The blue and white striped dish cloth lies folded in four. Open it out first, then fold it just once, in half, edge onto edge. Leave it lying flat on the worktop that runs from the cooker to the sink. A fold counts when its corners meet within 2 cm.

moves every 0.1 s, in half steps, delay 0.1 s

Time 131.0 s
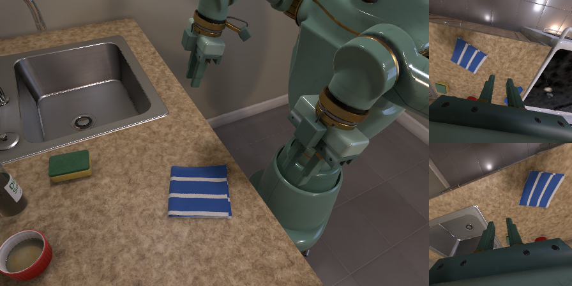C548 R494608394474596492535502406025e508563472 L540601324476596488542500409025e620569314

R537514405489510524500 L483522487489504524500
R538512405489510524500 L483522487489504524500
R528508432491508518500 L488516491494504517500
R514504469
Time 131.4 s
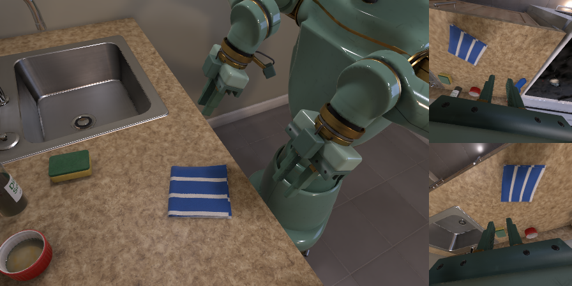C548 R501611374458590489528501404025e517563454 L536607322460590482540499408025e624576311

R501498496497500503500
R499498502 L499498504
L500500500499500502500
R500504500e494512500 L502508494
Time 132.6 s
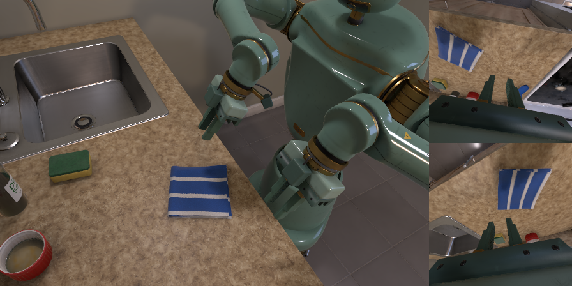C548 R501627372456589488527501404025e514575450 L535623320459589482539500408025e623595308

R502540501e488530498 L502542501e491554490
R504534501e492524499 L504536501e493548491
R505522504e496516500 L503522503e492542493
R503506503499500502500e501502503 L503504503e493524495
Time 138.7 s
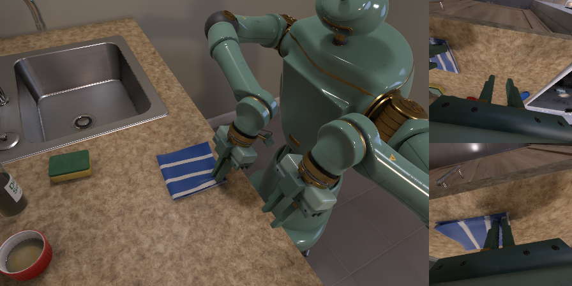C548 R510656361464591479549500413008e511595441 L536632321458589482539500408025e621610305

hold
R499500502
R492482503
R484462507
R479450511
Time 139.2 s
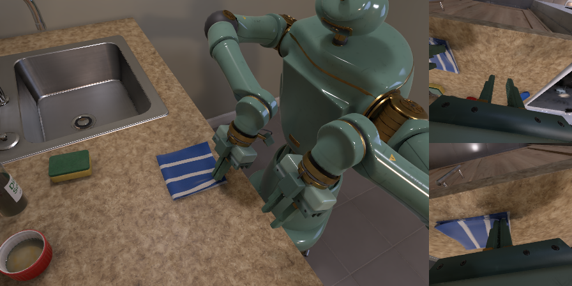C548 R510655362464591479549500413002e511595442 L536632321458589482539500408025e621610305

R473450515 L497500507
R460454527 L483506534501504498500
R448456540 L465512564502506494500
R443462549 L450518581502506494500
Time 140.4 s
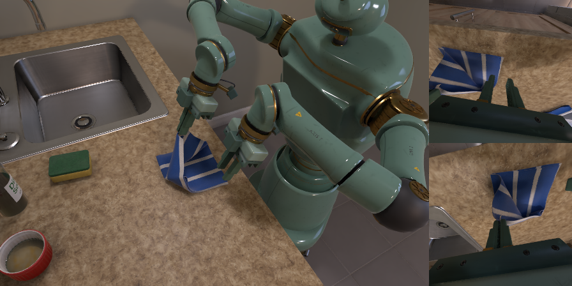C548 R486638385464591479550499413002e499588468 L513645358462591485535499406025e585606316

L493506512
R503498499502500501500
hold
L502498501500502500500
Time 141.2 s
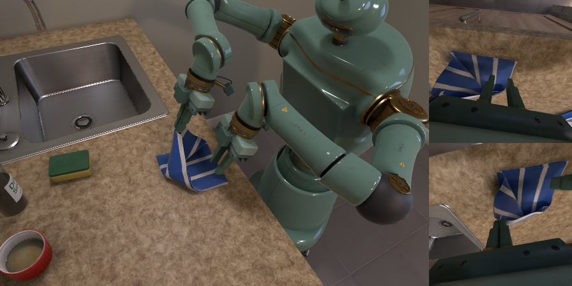C548 R485638387464591480549500413002e499588470 L510647363462591486534500406025e581607318

R502498501
hold
L502498501
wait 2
L502520501
L502540501
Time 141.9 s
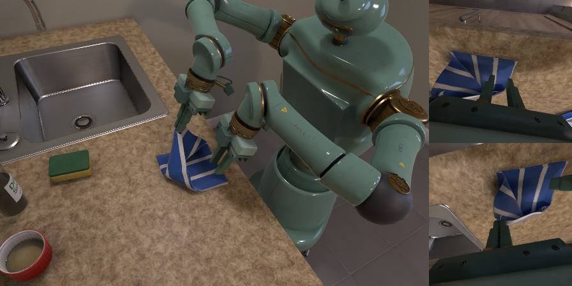C548 R485638387464591480549500413002e499588470 L510648363461591486534500406025e581607318

L501540498
L501528498
L500520500
L500516500
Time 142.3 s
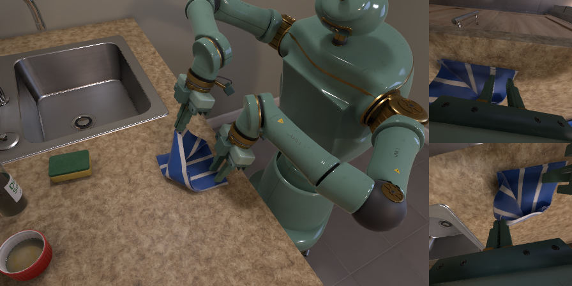C548 R485638387464591480549500413002e499588470 L510656362462591486534500406025e581612318

hold
hold
hold
L500506500500500500497
L500506500500500500496
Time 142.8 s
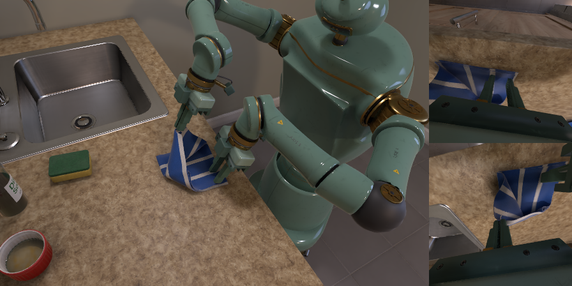C548 R485638387464591480549500413002e499588470 L510656362461591486534500406025e581613317

hold
L501506503501500498497
hold
L500506500501500498497
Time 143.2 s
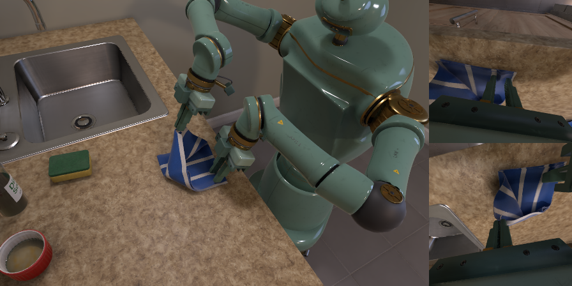C548 R485638387464591480549500413002e499588470 L510656362461591485534499406019e581613317

hold
L502506501500500500497
hold
L499506502503500499497
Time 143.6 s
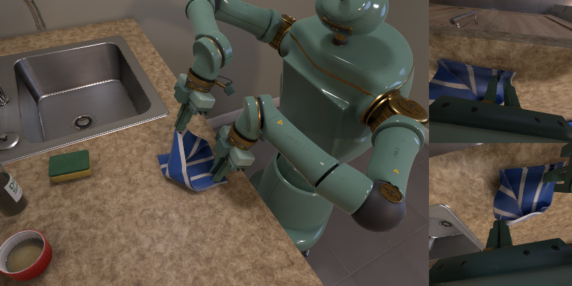C548 R485638387464591480549500413002e499588470 L510656362461591485534499406014e581613317

hold
L502506501500500500497
hold
L501506503501500498497
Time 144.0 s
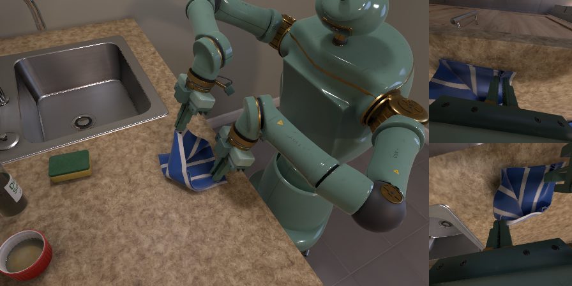C548 R485638387464591480549500413002e499588470 L510656362461591486534500406009e581613317

hold
L500506500500500500497
hold
hold
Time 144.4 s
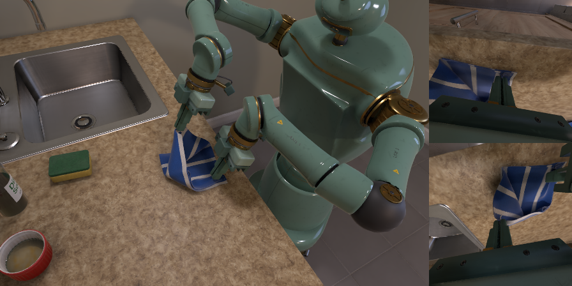C548 R485638387464591480549500413002e499588470 L510656363461591485534500406002e581613317

L500494500
L500474500
L497456501501500498508
L499448502
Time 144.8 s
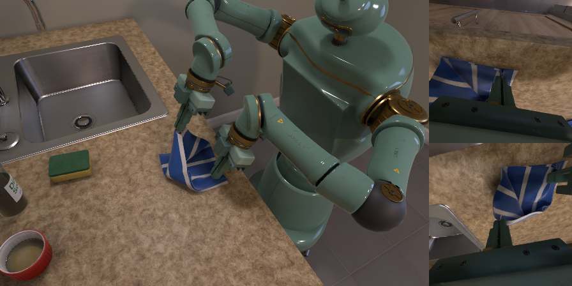C548 R485638387464591480549500413002e499588470 L509654362461591486534500406002e581611318

L502458501500500500500
hold
hold
hold
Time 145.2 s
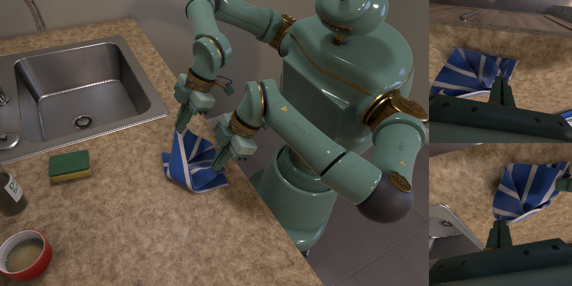C548 R485638387464591480549500413002e499588470 L509646362462591486534500406002e581606318

L500498500
hold
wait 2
R488470491491498512497 L496460471496498511504e516496491
R476442480483494521500 L488420442489496524500e535488481
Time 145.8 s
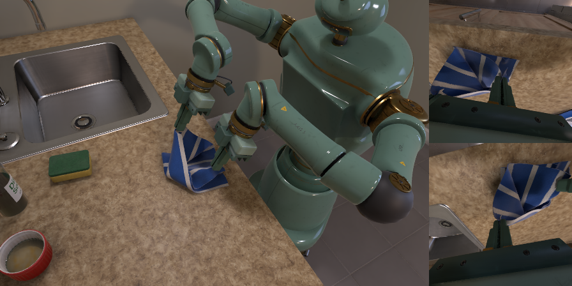C548 R484637387463591479550500413002e499588470 L509645362461591485534499406002e581606318

R472432472479492526500 L483406433487496527500
R467436468478494528504 L477408438487496527500
R459434467478494528500 L471412435487496527500
R457432466478492528500 L470418433487496527500
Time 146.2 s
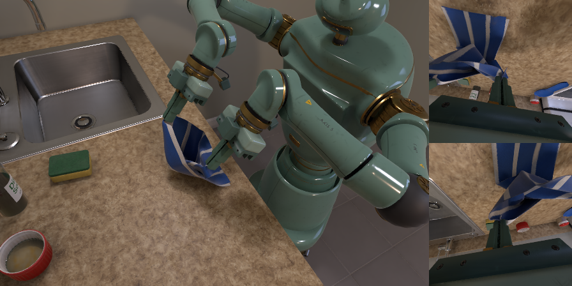C548 R477623380448578465554498416002e499586471 L504626348444580477537499407002e587603315

R456434468478492528500 L466422431487496529500
R458436471479494526500 L460428431487494529500
R455432468481494527500 L454428429487494527500
R454430463482494525500 L450430429489496524500
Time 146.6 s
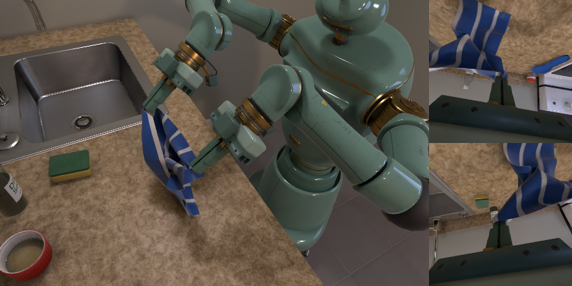C548 R467609374436560452559497419002e499587471 L496609332431565468541498409002e590603314

R450432462483494523500 L444430429489498524500
R447434460483494521500e506502479 L439430430489498524500
R443436459483494521500 L437434429489496524500
R440436460483494523500 L437438429489496524500
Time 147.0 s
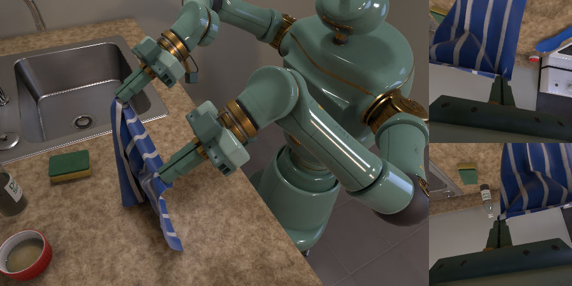C548 R456594365430543442563497422002e500587467 L483594317422550463543499410002e586603316

R441446464482496525500 L440448434489496524500
R443454470482496525500 L443456442489494524500
R451468472483494521500 L449468459489496524500
R457480479487496518500 L456478470490496520500
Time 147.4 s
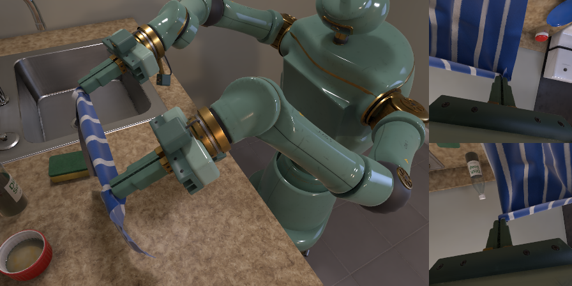C548 R444583357427523435566499425002e501590460 L470584303416534457545500411002e579602321

R467490485491498514500 L469490482493498512500
R479500492 L484502492497498507500
R499520502500500500500 L506522502499498502500
R516542508504500495500 L524542511502498494500
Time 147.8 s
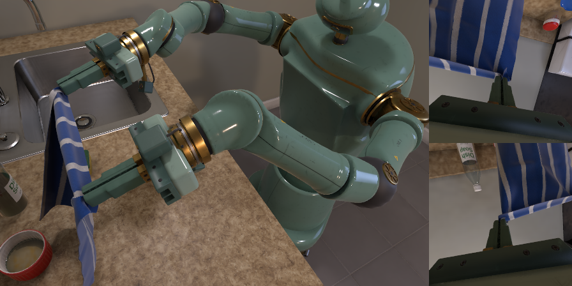C548 R438582353427514433568500427002e502593456 L464583300414526455547500411002e574603324

R528556515511504489500e487504527 L534558517507500488500
R538562523515506484500e490496526 L543566523508500484500e537520469
R550566532516508480500e488498532 L551570530509500482500
R560572538517508479500e489496530 L557570535512500481500
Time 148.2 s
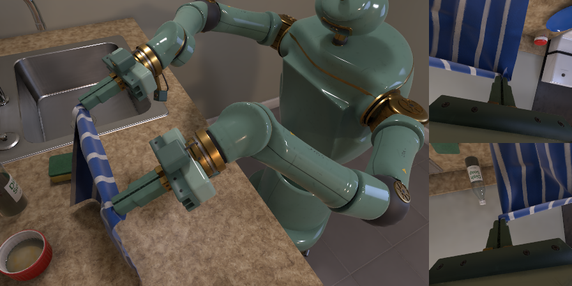C548 R445595357427525436566499425002e499595461 L472595304417534456547500412002e580608318

R565576542519508477500 L564574540512500481500
R570576542519508477500 L571578544510500480500
R574574541519510479500 L577578545510500480500
R577572540519510479500 L579580545510500478500
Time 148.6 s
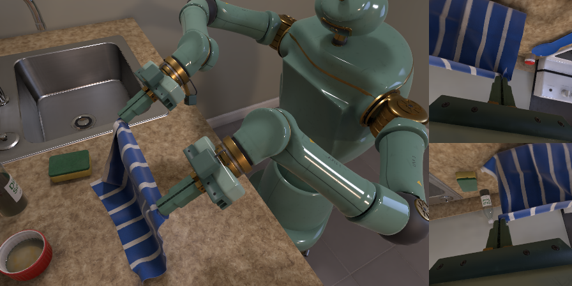C548 R459611365429543444562499421002e497595467 L486611312422548459547500412002e590613312

R578570536519508477500 L580578543512500479500
R578570536517508477500e507482498 L580578543512500479500
R575570539517510479500e508482497 L576574542510500478500
R572568542517510479500 L572572541510500478500
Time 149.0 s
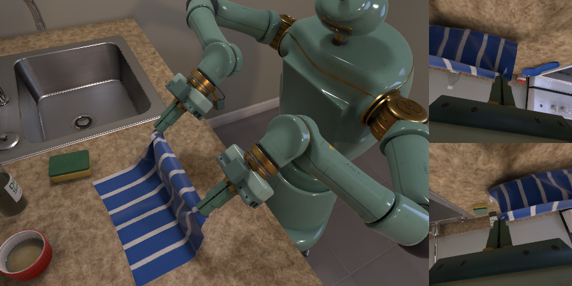C548 R476626373434560454557499418002e497593468 L503627321430561463547500412002e601616308

R573572543517508477500 L572574541513500477500
R576576542516510476500 L575576539514500475500
R572574541515510478500 L574572537512500475500
R565568538514510480500 L571566534511500476500
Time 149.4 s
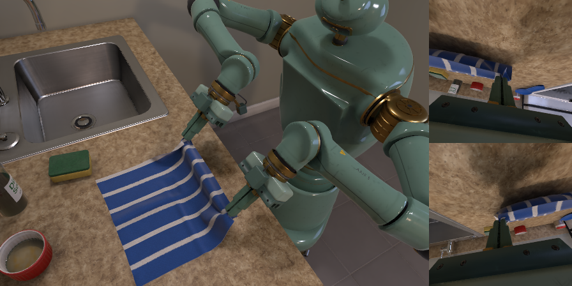C548 R491641381442574465551499414002e498591468 L518642329440574469546500411002e609618306

R557558535514508480500 L561556530512498481500
R551544530511506483500 L552546526509498482500
R543532527507504488500 L546536524506500485500
R534524522505502493500 L539528521504500491500
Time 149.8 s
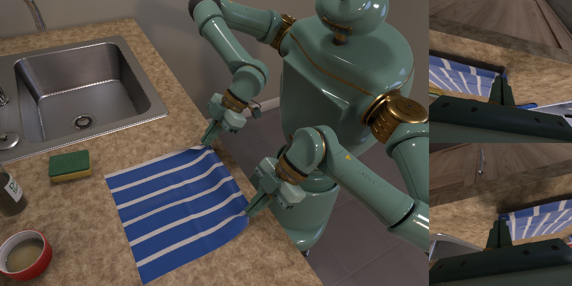C548 R503652388451583474547499412002e499591465 L531653334451583474547500412002e614620305

R521514512 L523516513
R506506507503500499500
hold
L503502503501500498500
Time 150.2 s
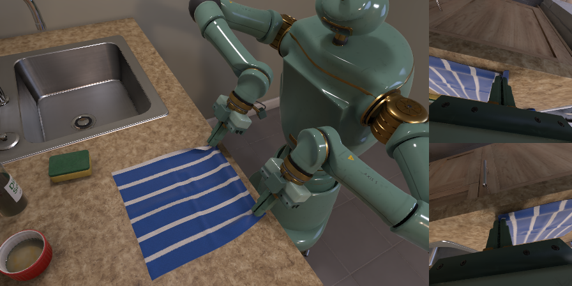C548 R507655389453584475547500412002e499591465 L534655336452584475547500412002e616620305

R501498503
hold
R499500502502500501540 L504502501501500498528
R499500502502500501540
R502500501500500500540
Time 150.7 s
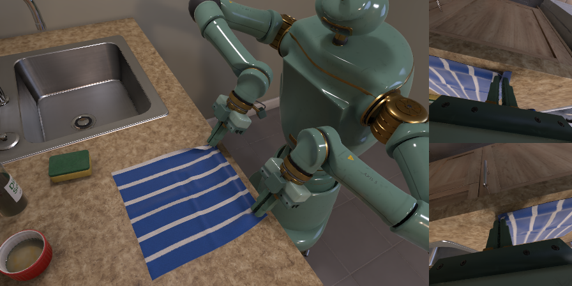C548 R506655390453584475547500412007e499591465 L534656336453585475547500412022e616620305

R502498501500500500512
hold
L499508502
L497514501
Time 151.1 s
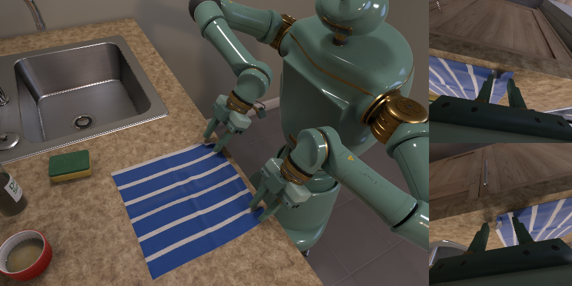C548 R507655390453585475547500412050e499591465 L535656336453585475547500412030e616620305

L500512500
hold
hold
hold
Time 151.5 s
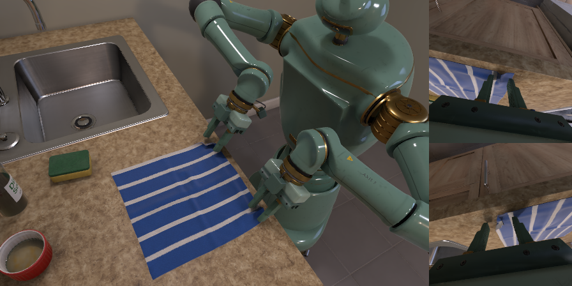C548 R507655390453585475547500412050e499591465 L534656336453584475547499412030e616621305

hold
R499500497
hold
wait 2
R495504507
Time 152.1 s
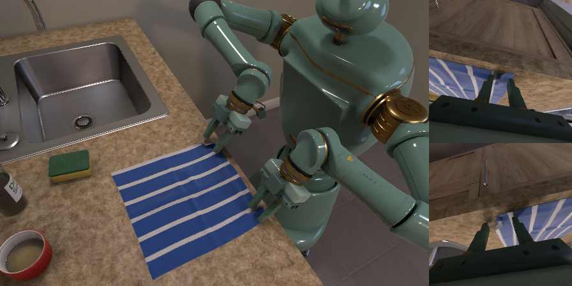C548 R507655390453585475547500412050e499591465 L534656336453584474547499412030e616621305

R492508516
R488508525
R483504532
R484500537
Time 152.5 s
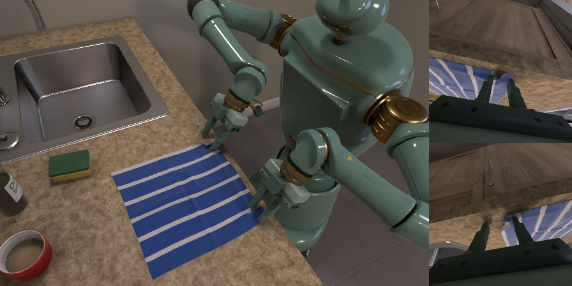C548 R505656394453585475547500412050e498592468 L534656336453584475547499412030e616621305

R488500538
R489500539
R489500539
R490500537
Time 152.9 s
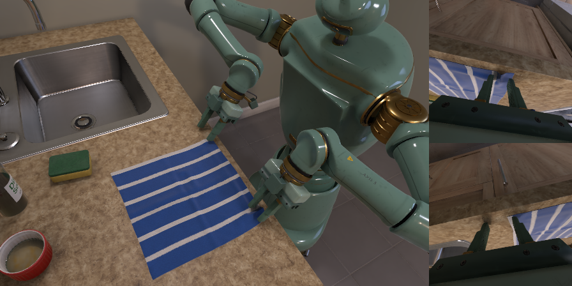C548 R502656402453584475547500412050e495592477 L534656337453584475547500412030e616621305

R489494530500496500500
R484466515500484500500
R478444500500476500500
R484456496502482501500
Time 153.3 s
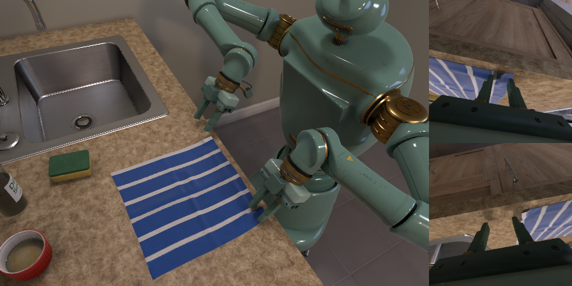C548 R499652408455584471554500416050e494593486 L534656337453584474547499412030e616621305

hold
hold
hold
R501500498
hold
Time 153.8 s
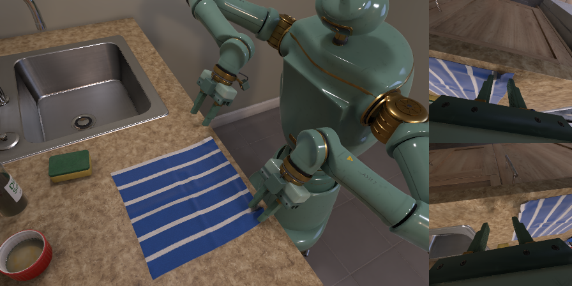C548 R497648407456585469558500419050e494592490 L534656337453584474547499412030e616621305

R496496494501492498480 L498496499501504498500
R490490488503478499500 L494468498501514496500
R485486484504470500500 L489452496500524496500
R486486482504468500500 L489462496500530496500
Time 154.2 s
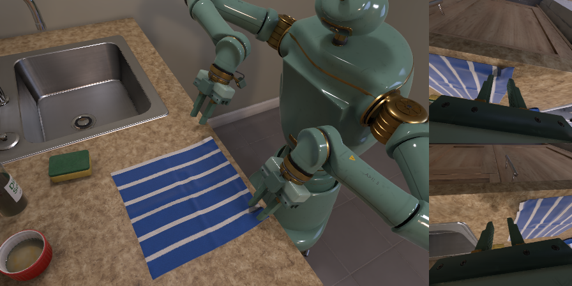C548 R496647405460585466567501425030e494594491 L533652336452585478540499408030e616620305

R486492480504468500500 L488480491500534496500
R486494480504468500500 L487488489500534496500
R486492480505470498500 L486486491497534497500
R485494477505470498500 L488484491497536497500
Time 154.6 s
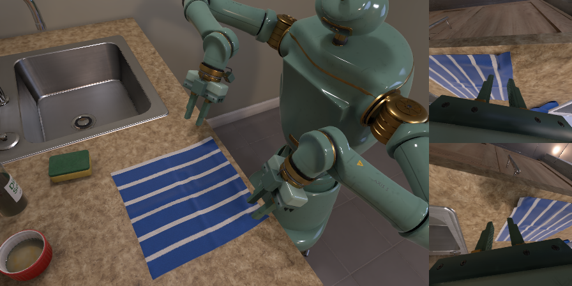C548 R493645401470587461583503444030e492598492 L530648334451587490516497401030e618619305

R485496477504468500500 L488488491500536496500
R485498477503468499500 L485490488500536496500e496496500
R485496477503470499500 L483492489498534495500
R488496476504470500500 L482492491498534495500
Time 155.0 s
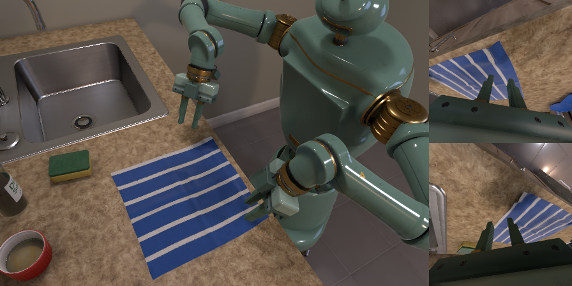C548 R489644395481589458594503465030e491603490 L527645332453588502489496401030e617619305

R488496476504468500500 L483494489498536495500
R486496475504468500500 L483494489498536495500
R488496476504470500500 L483494489498534495500
R488498476504470500500 L481492488500534496500
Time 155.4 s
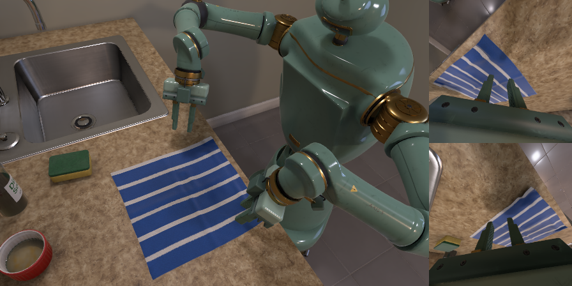C548 R486643390492591459599503488030e491606485 L523644329459590512462496408030e612619305

R488498476504470500500 L480494486499534497500
R488498476504470500500 L480496486497534497500
R490496477504470500500 L479498488498534495500
R489496479504470500500 L475498486498534495500
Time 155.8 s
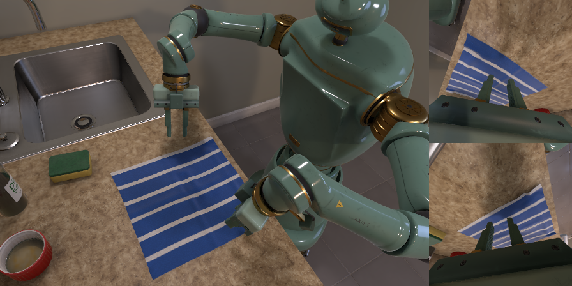C548 R483643384502592461599503512030e491608477 L519643326467592521439496421030e605619307

R487496478504470500500 L472498483498534495500
R487496478504470500500 L470498482498534495500
R487496478504470500500 L470498484497534497500
R485498477504470501500 L468498483497534497500
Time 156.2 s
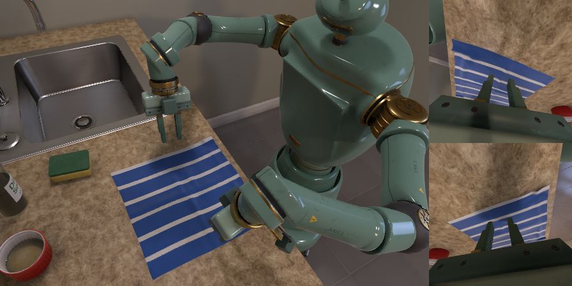C548 R480642379512593466594501535030e493609466 L512643322477593528420499440030e593618310

R490500481502476501500 L475498486497526497500
L490498494498512499500
hold
hold
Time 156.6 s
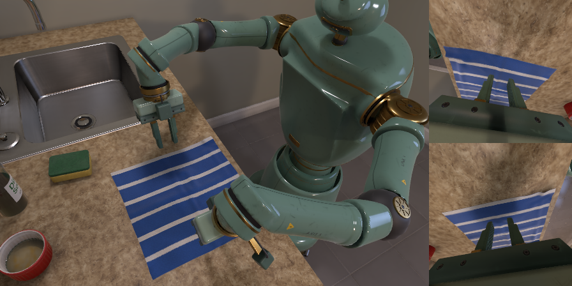C548 R478642376517594470588500547030e497609457 L508643320483594531412500453030e584616315

hold
hold
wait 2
R501498503
hold
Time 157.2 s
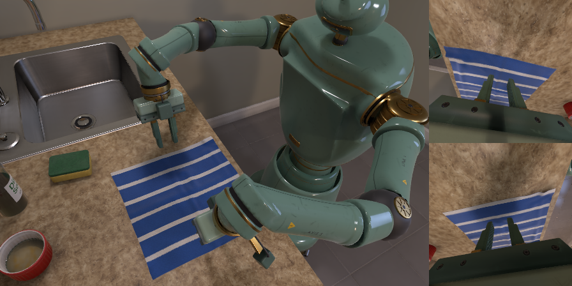C548 R478642376516594469588500547030e497609458 L508643320483594530412499453030e584616315

hold
hold
R503528497 L500528504
R504556495500498500500 L498558506500498500500
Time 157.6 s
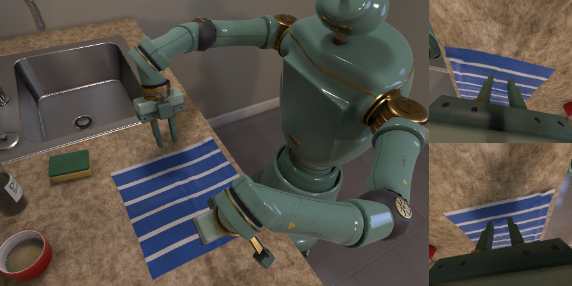C548 R478643376516594469588500547030e497609458 L508643320483594530412499453030e584616315

R501560496 L499564502
R498548499 L500550500
R499536502 L504534500
R499526502 L504524500
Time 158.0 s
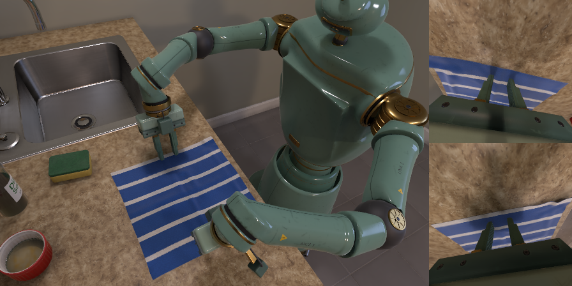C548 R478655376516594470588500548030e496616458 L508656320483594530412500452030e585623314

R499514502 L503514499
hold
hold
R497494501 L502500501
R496486500 L504494501
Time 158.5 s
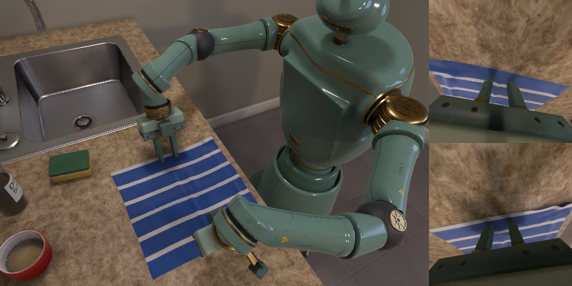C548 R478657376516594469588500548030e495618459 L508657320482594530412499452030e586625314

R496486499 L504494501
R498496499 L504496501
R500506500 L504504501
R500512500 L502512501
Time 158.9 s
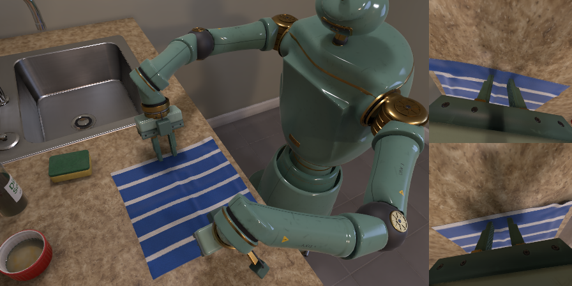C548 R477655376516594470588500548030e496617458 L509656320483594530412499452030e586625314

R500508500
hold
R501502498
hold
R500502500500500500497 L502510501501500498497
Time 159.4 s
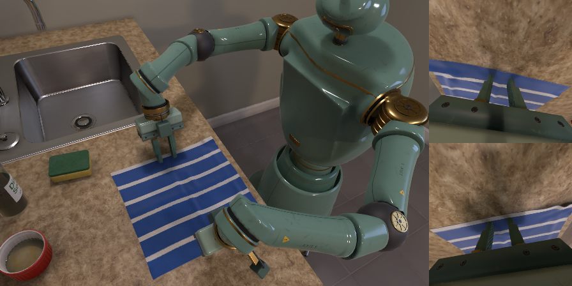C548 R477657376516594470588500548030e496618458 L509657320482594530412499452030e587625314

hold
R501502498500500500497
L500510500498500499497
R500502500500500500497
